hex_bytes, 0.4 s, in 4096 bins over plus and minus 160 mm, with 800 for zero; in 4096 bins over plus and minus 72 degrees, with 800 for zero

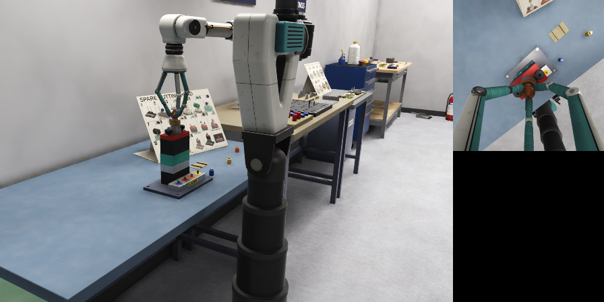R -173 285 1374, 0 100 0, 98 0 -19, 22, tips 0 -18 198, 15 8 199, -15 10 199. Base. Camera 548, 1 29 96, 100 -3 0

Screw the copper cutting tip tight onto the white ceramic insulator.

7F98048017FE7FED22F4F80081A7E87CD7F87E68277DF7DB800800800
